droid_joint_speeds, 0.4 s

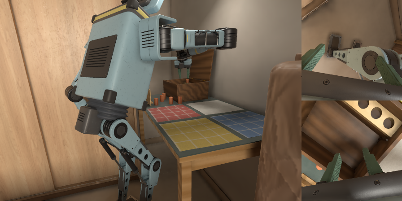R joints 114 40 -91 121 -107 83 -112, 465 -130 949, 27 7 -96, 25 -97 0, 46. L joints -17 13 -3 83 -120 34 -28, 93 234 463, 24 -43 -87, 9 -88 46, 110. Torso joints 425. Base. Camera -558 -711 1073, 72 65 -24, 66 -75 -6

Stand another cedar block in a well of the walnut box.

[0.02, 0.44, -0.04, 0.58, 0.07, -0.14, -0.52, 0.58, 0.00, 0.00, 0.00, 0.01, 0.00, 0.00, 0.00, 0.00, -0.001, 0.000, 0.000, 0.000]
